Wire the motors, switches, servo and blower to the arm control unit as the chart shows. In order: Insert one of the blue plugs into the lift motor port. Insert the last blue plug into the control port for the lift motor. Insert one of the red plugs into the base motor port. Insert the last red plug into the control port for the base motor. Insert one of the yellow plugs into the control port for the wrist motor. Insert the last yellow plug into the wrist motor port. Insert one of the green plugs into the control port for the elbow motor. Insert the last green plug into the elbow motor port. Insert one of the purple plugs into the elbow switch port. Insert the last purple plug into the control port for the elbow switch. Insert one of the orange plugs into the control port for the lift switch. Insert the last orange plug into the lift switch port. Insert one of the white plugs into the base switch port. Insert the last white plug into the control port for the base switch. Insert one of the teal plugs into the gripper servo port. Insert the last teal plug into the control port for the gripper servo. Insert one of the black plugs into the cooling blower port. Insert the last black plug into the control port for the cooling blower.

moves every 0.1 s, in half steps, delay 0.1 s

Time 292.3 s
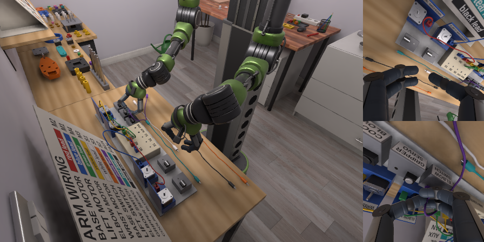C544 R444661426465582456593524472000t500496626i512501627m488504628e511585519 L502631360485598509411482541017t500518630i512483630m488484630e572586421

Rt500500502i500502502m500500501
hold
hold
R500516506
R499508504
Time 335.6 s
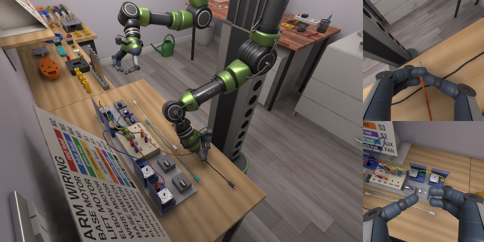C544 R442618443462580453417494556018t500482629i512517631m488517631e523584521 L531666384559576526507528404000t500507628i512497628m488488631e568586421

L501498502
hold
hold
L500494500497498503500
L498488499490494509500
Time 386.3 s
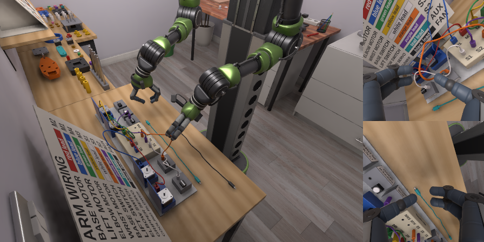C544 R466653438514599499597487522022t500480629i512519631m488519631e512585520 L494634370438553442497572570037t500527629i512474631m488473630e597581442

L509490510
L507490510
L507490510
L507492510
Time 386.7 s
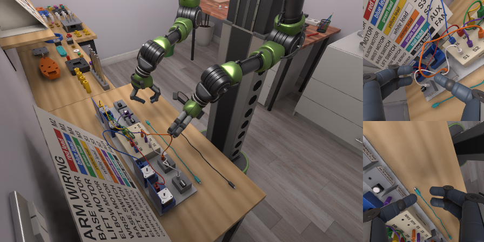C544 R466653438514599499597487522022t500480629i512519631m488519631e512585520 L495633372438553442497572570037t500527629i512474631m488473630e599580443

L507492510
L507492510
L507492510
L510492512
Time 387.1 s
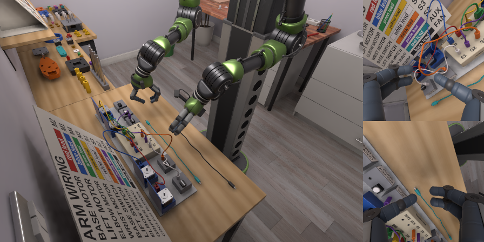C544 R466653438514599499597487522022t500480629i512519631m488519631e512585520 L496631373438553442497572569037t500527629i512474631m488473630e601580444

L510492512
L510492512
L507492510
L507492510
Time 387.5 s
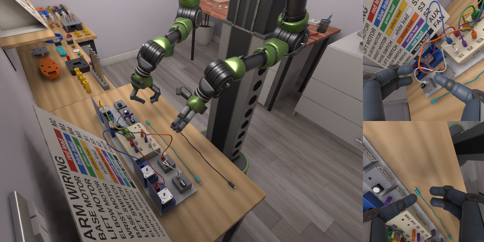C544 R466653438514599499597487522022t500480629i512519631m488519631e512585520 L498630375438553442497572570037t500527629i512474631m488473630e603579445

L507492510
L507492508
hold
hold
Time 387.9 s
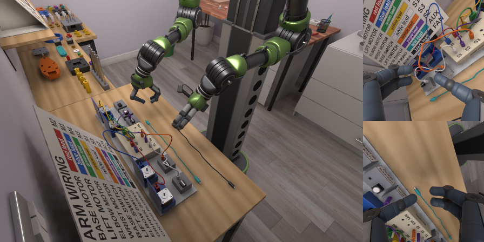C544 R466653438514599499597487522022t500480629i512519631m488519631e512585520 L499629376438553442497572570037t500527629i512474631m488473630e605578445

hold
hold
hold
L502500501
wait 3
R502504501503494503500 L502490501
R504508499508486506500 L505480503
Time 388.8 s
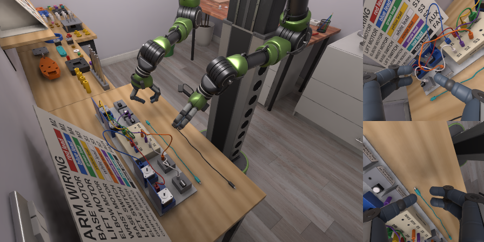C544 R466653438513599500596488524022t500480629i512519631m488519631e512585520 L499628376438553442497572570037t500527629i512474631m488473630e605578445

R506514498516474510500 L508466500499498498500
R505518496521464513500 L512458492499496496500
R506522494528452517500 L518454476498490492500
R506524492534444521500 L523454458498484486500
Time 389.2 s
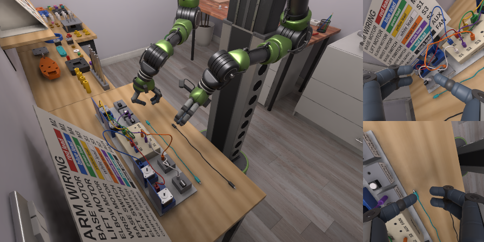C544 R467657438503599516589490544022t500480629i512519631m488519631e510586517 L502621374442555440496572569037t500527629i512474631m488473630e605578446

R507524488539438524500 L527458437496476480500
R505520484539436526500 L534464421497468476500
R504514480539434526500 L541468414496464474500
R505510475537436526500 L547468414494462475500
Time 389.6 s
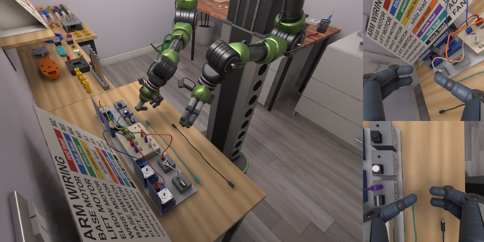C544 R467660435477590536567488574022t500480629i512519631m488519631e508586511 L508615360462560430494574567037t500527629i512474631m488473630e597581443

R504508472535440525500 L548466425495464476500
R503510470532446524500 L546468438496466480500
R502514472527456519500 L537474457498474486500
R501516477519466513500 L525482473497482490500
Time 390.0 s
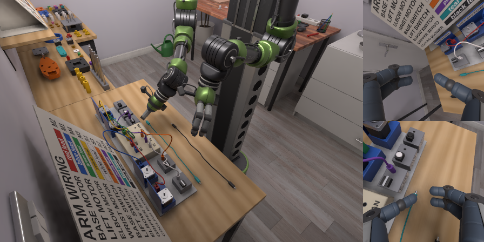C544 R466662430453578542543479588022t500480629i512519631m488519631e508585504 L516610349483562423491577564037t500527629i512474631m488473630e589584438

R499516484511480507500 L515488487498490494500
R497516490504490505500
R499510496501496502500
hold
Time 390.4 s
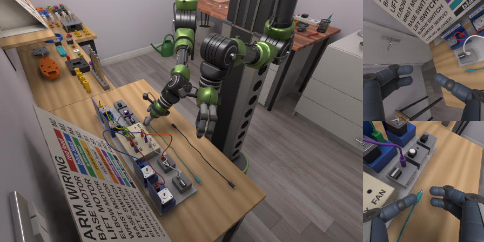C544 R466664428448575541537477590022t500480629i512519631m488519631e508585500 L517609347486561422490577563037t500527629i512474631m488473630e587584437

R501500502
hold
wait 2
R497506505500496500500
R494514506498492501500
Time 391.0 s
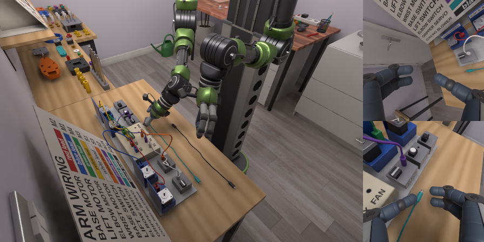C544 R465665428448575540536477590022t500480629i512519631m488519631e508585501 L517609347486561422490577563037t500527629i512474631m488473630e587584436

R488524510497486503500
R486532510495482504500
R488534510497482503500
R492530507496486501500
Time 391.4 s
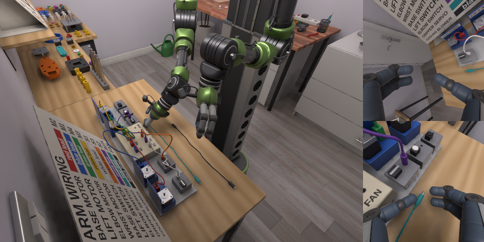C544 R463669429444575535529479593022t500480629i512519631m488519631e508585504 L517609347486561422490577563037t500527629i512474631m488473630e587584436

R495524506498492501500
R499516504
R507508508500498500500
R516502512
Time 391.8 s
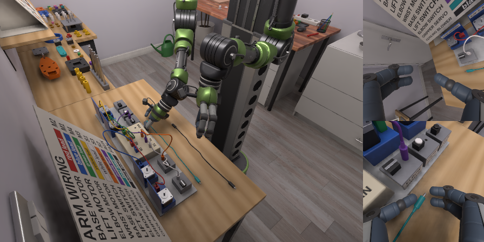C544 R462673430442575531525480595022t500480629i512519631m488519631e508585504 L517609347486561422490577563037t500527629i512474631m488473630e587584436

R522498516501506498500
R524498518503512497500
R524498516503518497500
R523500514504518499500
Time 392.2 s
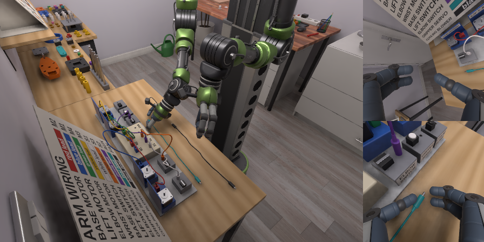C544 R466673432444575534528478593022t500480629i512519631m488519631e508585504 L517609347486561422490577563037t500527629i512474631m488473630e587584436

R517500509504514499500
R508498506
R502492501501506498500
R501484498501508498500
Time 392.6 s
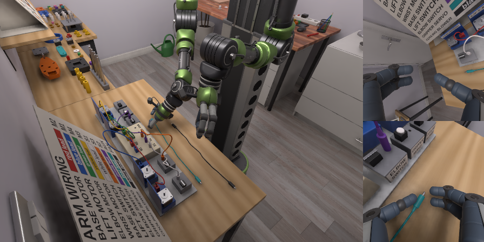C544 R469673434447575540535476591022t500480629i512519631m488519631e508585503 L517609347486561422490577563037t500527629i512474631m488473630e587584436

R503476489503514497500t500502499i500498499m500498499
R506472479505518496500t500502500i500498500m500498500
R509476474505518494500t500503499i500498499m500498499
R510484478505514494500t500505498i500496499m500496499
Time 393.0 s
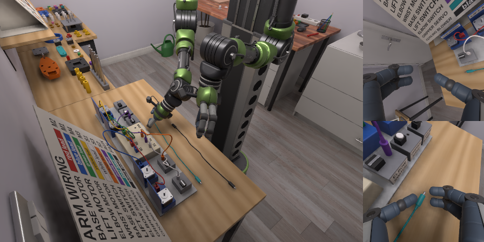C544 R469669431453575546542474587019t500481629i512518630m488518630e508584497 L517609347486561422490577563037t500527629i512474631m488473630e587584436

R507490488503510497500t500500501i500499500m500499500
Rt500499501
R502498501i500501501m500501501
hold
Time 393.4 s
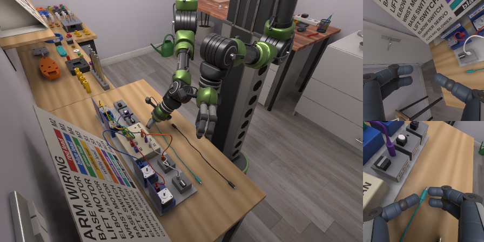C544 R470668429457575550547471584016t500483629i512516630m488516630e507584494 L517609347486561422490577563037t500527629i512474631m488473630e587584437

hold
R499502502498506501500
R499506502498512501500
R497514505498520501500
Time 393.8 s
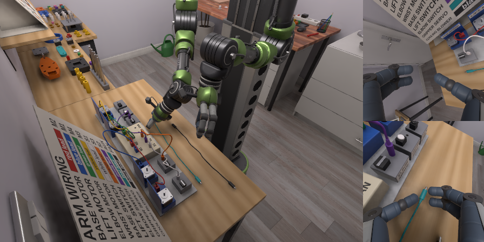C544 R470668429458575550548472583017t500482629i512517631m488516631e507584493 L517609347486561422490577563037t500527629i512474631m488473630e587584436

R498518507500524500500
R497524509500520500500
R498524507500512500500
R498522507
